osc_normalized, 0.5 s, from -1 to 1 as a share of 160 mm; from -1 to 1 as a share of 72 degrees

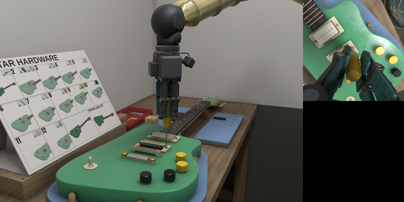R 683 -174 164, 0 0 -100, -54 84 0, 20. Base. Camera 469 568 379, 32 -92 -24, -94 -33 0

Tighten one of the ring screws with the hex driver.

[-0.003, 0.012, -0.001, -0.002, -0.003, -0.797, 1.00, 0.000, 0.000, 0.000]
